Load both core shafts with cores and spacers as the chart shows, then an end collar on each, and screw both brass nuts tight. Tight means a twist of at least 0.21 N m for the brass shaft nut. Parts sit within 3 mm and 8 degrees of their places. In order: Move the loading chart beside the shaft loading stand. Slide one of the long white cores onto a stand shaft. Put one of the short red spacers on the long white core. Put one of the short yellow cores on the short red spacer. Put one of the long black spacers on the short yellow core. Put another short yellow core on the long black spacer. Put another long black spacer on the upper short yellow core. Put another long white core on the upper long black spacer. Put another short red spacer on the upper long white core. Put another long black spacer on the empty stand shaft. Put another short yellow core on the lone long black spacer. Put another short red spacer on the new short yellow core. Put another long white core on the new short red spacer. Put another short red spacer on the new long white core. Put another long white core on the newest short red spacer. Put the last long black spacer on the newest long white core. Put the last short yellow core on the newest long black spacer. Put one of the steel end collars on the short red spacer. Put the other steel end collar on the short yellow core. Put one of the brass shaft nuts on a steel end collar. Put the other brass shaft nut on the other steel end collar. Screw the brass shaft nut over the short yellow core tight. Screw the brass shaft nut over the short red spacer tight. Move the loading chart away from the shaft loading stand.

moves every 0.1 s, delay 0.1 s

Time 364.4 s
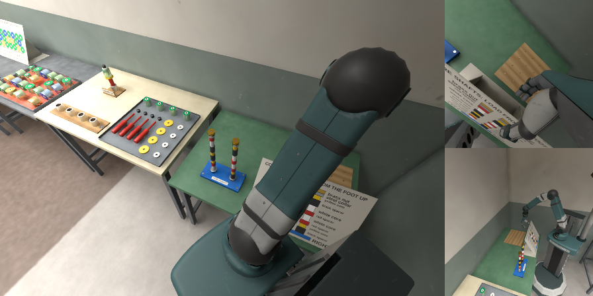C552 R591649352474580446535560572064t515507624i521586625m504586625e546539308 E464552

R502465504
R501473503
R501485502
hold
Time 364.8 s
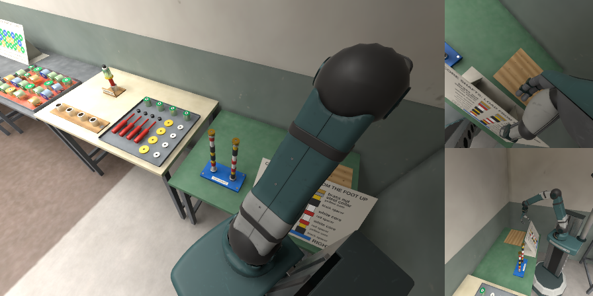C552 R591638354475580446534560572064t515507624i521586625m504586625e542537305 E464552

hold
hold
hold
hold
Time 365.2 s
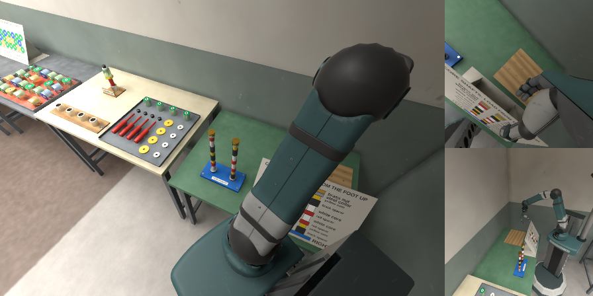C552 R591638354474580446534560572064t515507624i521586625m504586625e542537305 E464552

hold
hold
hold
hold
